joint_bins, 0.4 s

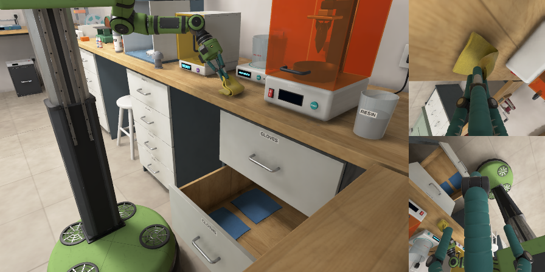R joints 109 6 -81 86 -71 102 -96, 410 51 1272, 0 0 -100, 0 -100 0, 102. L joints -49 4 62 115 69 -61 97, 153 511 918, 60 12 -79, 30 88 37, 6. Torso joints 871. Camera 900 -177 1196, -70 54 -47, 62 78 -1

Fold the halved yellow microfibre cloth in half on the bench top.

128 128 128 128 128 128 128 255 138 184 110 138 96 70 201 12 128
